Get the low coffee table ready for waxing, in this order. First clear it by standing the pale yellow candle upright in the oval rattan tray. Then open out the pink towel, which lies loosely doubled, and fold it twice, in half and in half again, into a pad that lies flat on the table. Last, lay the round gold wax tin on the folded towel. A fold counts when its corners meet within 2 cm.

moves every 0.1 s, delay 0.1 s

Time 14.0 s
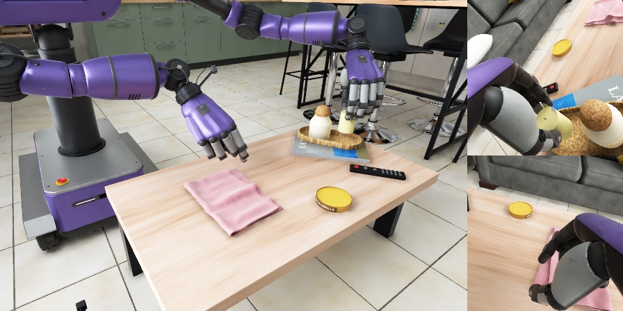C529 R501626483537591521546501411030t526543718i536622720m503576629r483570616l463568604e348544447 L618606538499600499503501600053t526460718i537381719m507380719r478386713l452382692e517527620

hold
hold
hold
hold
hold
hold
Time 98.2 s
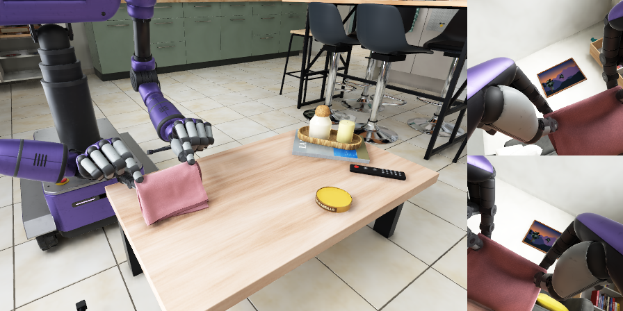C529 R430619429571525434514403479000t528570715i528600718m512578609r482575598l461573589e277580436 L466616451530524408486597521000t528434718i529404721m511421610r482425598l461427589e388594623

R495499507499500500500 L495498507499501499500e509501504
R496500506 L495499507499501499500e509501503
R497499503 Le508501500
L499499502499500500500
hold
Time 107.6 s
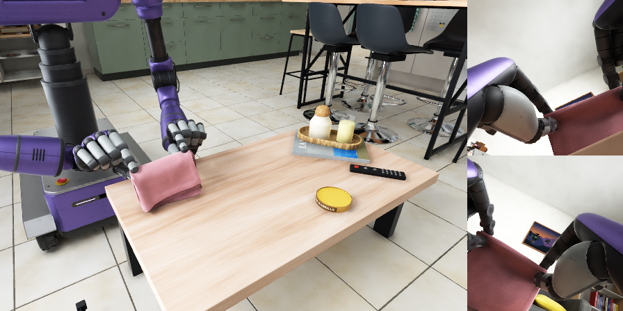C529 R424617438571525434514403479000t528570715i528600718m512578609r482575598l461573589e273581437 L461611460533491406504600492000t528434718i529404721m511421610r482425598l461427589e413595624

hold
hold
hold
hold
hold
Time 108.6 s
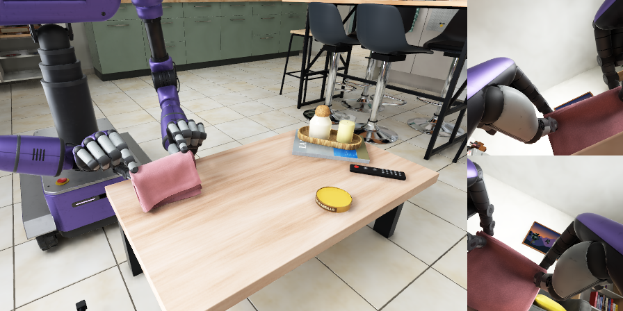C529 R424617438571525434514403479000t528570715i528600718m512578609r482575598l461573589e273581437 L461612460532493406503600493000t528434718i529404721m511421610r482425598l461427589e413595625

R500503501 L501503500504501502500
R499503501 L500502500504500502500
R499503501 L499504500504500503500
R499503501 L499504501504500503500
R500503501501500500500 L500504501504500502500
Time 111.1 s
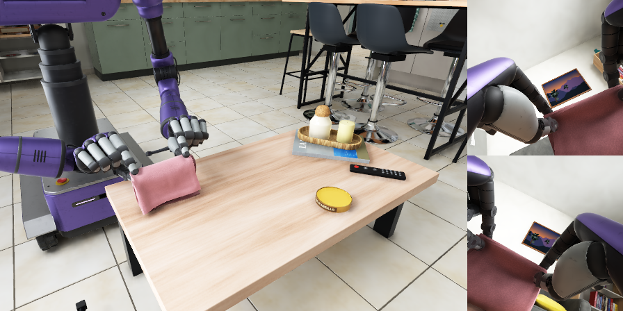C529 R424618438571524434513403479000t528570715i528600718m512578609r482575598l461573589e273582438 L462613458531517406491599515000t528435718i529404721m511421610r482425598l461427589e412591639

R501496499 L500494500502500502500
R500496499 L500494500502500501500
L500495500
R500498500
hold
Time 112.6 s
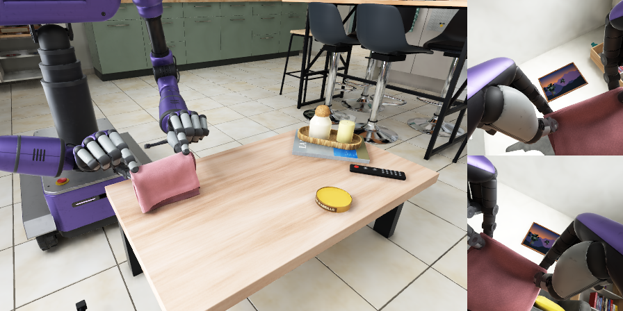C529 R425616437571524434513403479000t528570715i528600718m512578609r482575598l461573589e273581437 L462611458530522407488597519000t528435718i529404721m511421610r482425598l461427589e411590642

hold
hold
R498501502 L499501503
R497503504 L497503505
R496504506 L496504506
R497503506 L496504506
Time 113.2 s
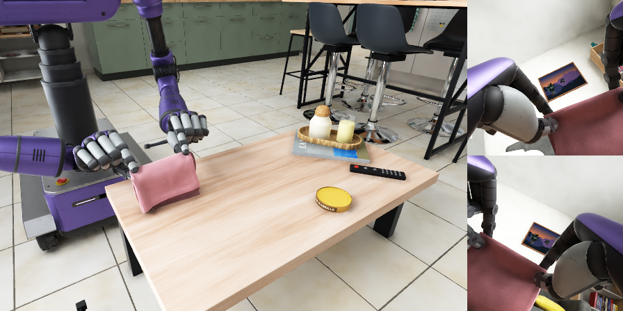C529 R424617438571524434513403479000t528570715i528600718m512578609r482575598l461573589e273582438 L461612459530522407488597519000t528435718i529404721m511421610r482425598l461427589e411589642

R497504506 L496505506501500501500
R496504506 L496507506
R495504506501500501500e502501502 L496507506502500501500
R496503505 L496507506502500501500
R498501503 L498503504501500501500
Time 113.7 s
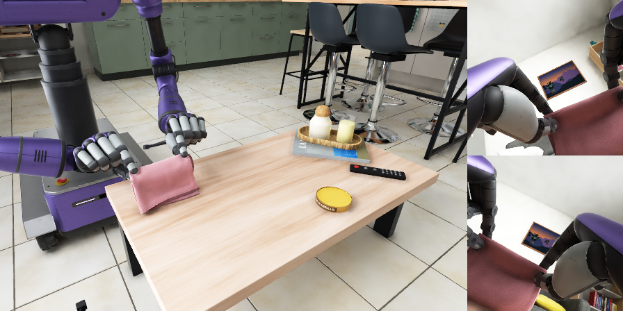C529 R422619441571524434513403479000t528570715i528600718m512578609r482575598l461573589e272583440 L460615462530523407487597520000t528435718i529404721m511421610r482425598l461427589e409588644

hold
hold
hold
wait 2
R502495497 L502494497
R505490493499500499500 L504489494499500499500
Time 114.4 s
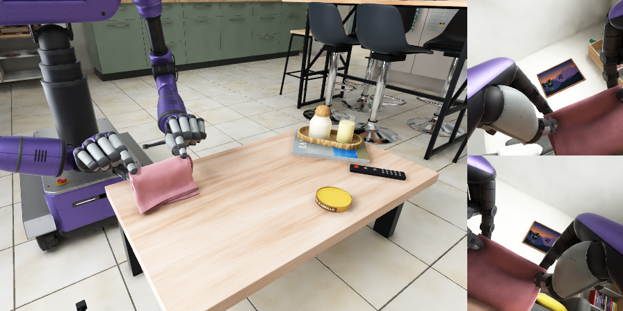C529 R422620442571525434514403478000t528570715i528600718m512578609r482575598l461573589e272583440 L459616463529525408486597522000t528435718i530404721m511421610r482425598l461427589e409588645

R506487491 L505486492498500498500
R506488491 L505487492498500499500
R506486489499500499500 L506485491498500499500
R508483488 L507483489
R508481488498500499500 L508481488499500499500
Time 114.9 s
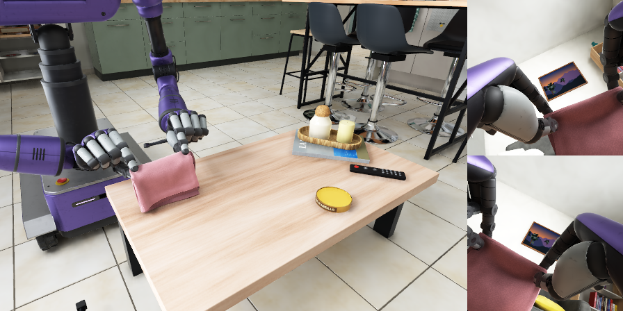C529 R425614437571524434513403479000t528570715i528600718m512578609r482575598l461573589e273581436 L462610458530522407488597519000t528435718i529404721m511421610r482425598l461427589e410589642

R509482487 L508482488
R510488484e509492490 L510488486499500499500
R512493482 L512494484
R513495481 L513496482
R513495482 L512497483
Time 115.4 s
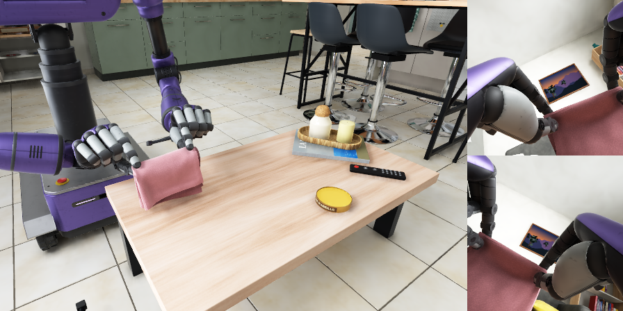C529 R430607428571523433513403481000t528570715i528600718m512578609r482575598l461573589e275577431 L467603450530520407489598518000t528435718i529404721m511421610r482425598l461427589e414591636

R513495482 L513496482
R513495482 L513497483
R510498485e511495496 L510498487
R507500490 L507500491
R506502493 L506502492
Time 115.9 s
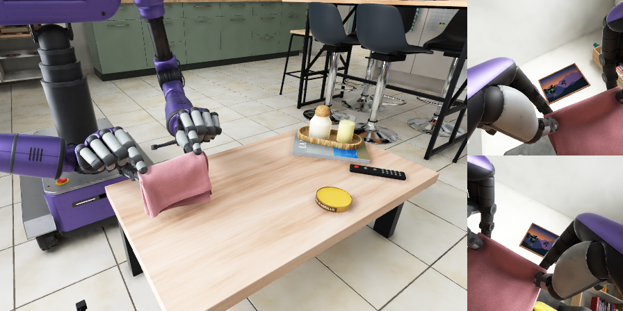C529 R437606418571522433512403481000t528570715i528600718m512578609r482575598l461573589e279575428 L473602441530520407489598517000t528435718i529404721m511421610r482425598l461427589e419594627

R505502492 L506501493
R503500495 L504500496
hold
hold
hold
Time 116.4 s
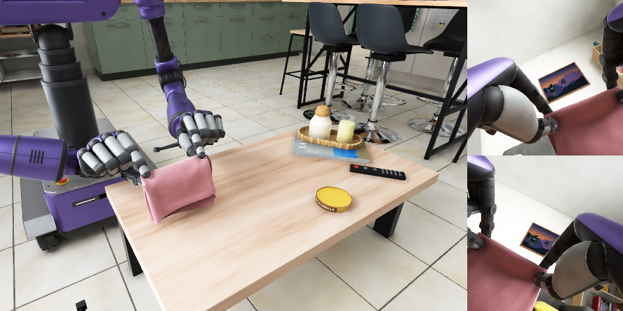C529 R440607415571522434512403481000t528570715i528600718m512578609r482575598l461573589e281574428 L476603438530520407489598517000t528435718i529404721m511421610r482425598l461427589e421594624

hold
hold
hold
L499500501
hold
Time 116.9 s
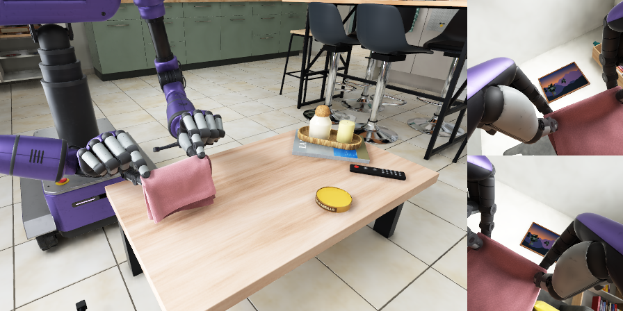C529 R439607415571522434513403481000t528570715i528600718m512578609r482575598l461573589e281574428 L476603438530520407489598518000t528435718i529404721m511421610r482425598l461427589e421594624

hold
hold
hold
hold
hold
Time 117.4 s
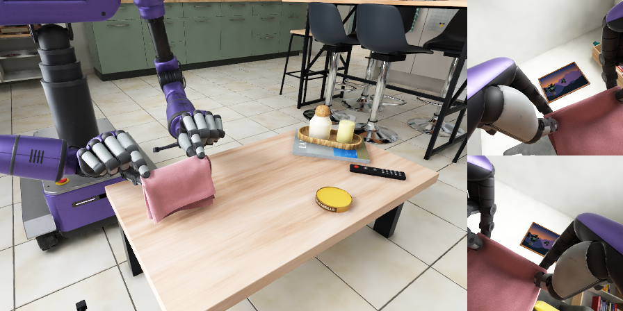C529 R439607415571522434513403481000t528570715i528600718m512578609r482575598l461573589e281574428 L476603438530520407489598518000t528435718i529404721m511421610r482425598l461427589e421594624

hold
hold
hold
hold
hold
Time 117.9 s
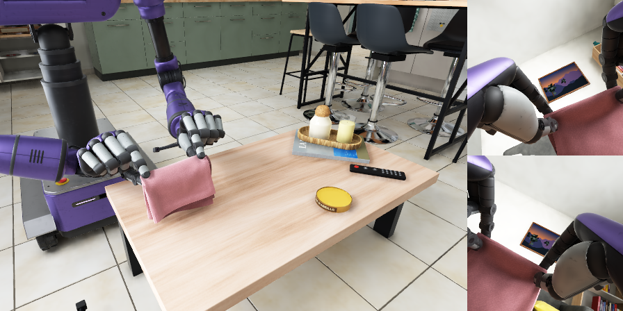C529 R439607415571522434513403481000t528570715i528600718m512578609r482575598l461573589e281574428 L476603438530520407489598518000t528435718i529404721m511421610r482425598l461427589e421594624

hold
hold
hold
hold
hold
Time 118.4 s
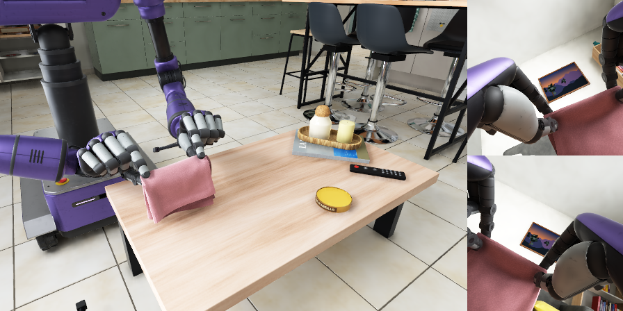C529 R439607415571522434513403481000t528570715i528600718m512578609r482575598l461573589e281574428 L476603438530520407489598518000t528435718i529404721m511421610r482425598l461427589e421594624

hold
hold
R499505501 L499504501
R498511503 L498509502
R497514505500500500500 L497513504
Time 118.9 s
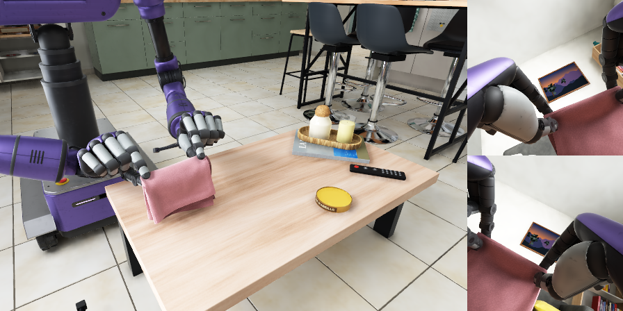C529 R439608416571523434513403481000t528570715i528600718m512578609r482575598l461573589e281574428 L476605438530520407489598518000t528435718i529404721m511421610r482425598l461427589e421594624

R496511506501500500500 L497511506
R495509508 L496509508
R494509509501500501500 L494508509
R494507510 L493506510
R493506511e502503505 L493505510
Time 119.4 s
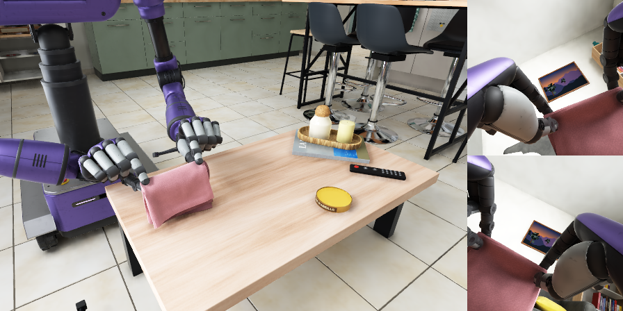C529 R437615419571524434513403479000t528570715i528600718m512578609r482575598l461573589e281577432 L473610442530520407489598517000t528435718i529404721m511421610r482425598l461427589e420594625

R492505512 L493504511
R492505512 L492505512
R493505512 L492505512
R493505511 L493504511
R493504510 L493505511
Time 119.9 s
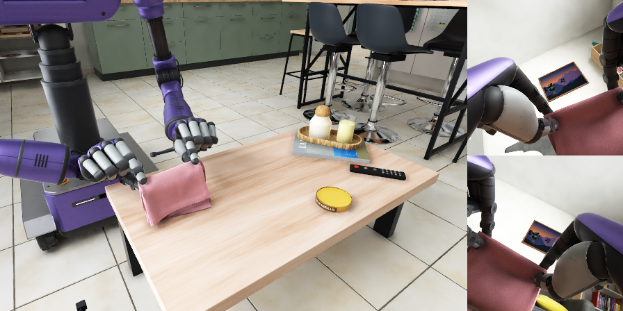C529 R433618425571524434513403479000t528570715i528600718m512578609r482575598l461573589e279579435 L470613448530520407489598518000t528435718i529404721m511421610r482425598l461427589e417593630

R494502509 L494504510
L496502505
R499500502
L500499500
hold
